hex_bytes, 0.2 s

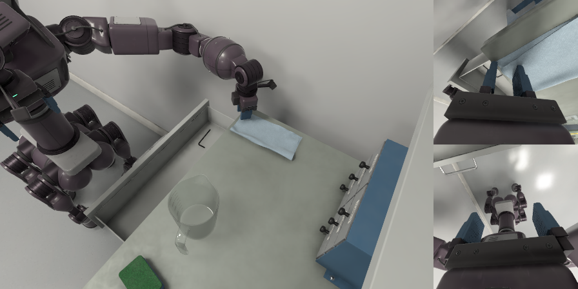R -431 429 388, 0 100 0, -59 0 -81, 94. L 96 667 634, 0 100 0, 22 0 -98, 32. Camera 1565, 0 81 59, 100 1 0

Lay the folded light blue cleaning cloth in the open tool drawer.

8007FF8008008008000008047DD7CC800800800A9F
